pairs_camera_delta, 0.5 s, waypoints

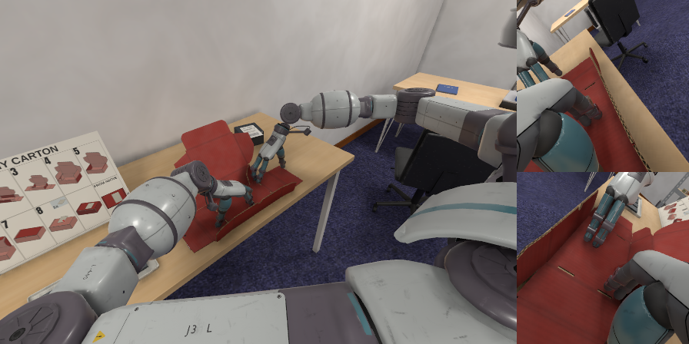R 51 -2 1016, 1 77 63, -78 41 -48, 119, tips 21 -14 152, 30 130 153, 6 128 155. L -83 143 851, 2 75 66, -75 44 -49, 119, tips 22 14 152, 30 -130 154, 6 -130 154. Base. Camera 1480, -1 -78 -62

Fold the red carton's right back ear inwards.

R: position x=-20 y=+9 z=-6 rotation rx=-0.2 ry=+0.1 rz=-0.3 thumb thumb_x=+0 thumb_y=+0 thumb_z=+0 index index_x=+0 index_y=-1 index_z=+1 middle middle_x=+0 middle_y=+4 middle_z=-1 | L: position x=-2 y=+21 z=+16 rotation rx=-1.3 ry=-0.6 rz=-0.9 grip=-10 thumb thumb_x=+6 thumb_y=-14 thumb_z=+4 middle middle_x=-4 middle_y=+4 middle_z=+2 | base forward=+0 left=+0 turn_left=+0.0
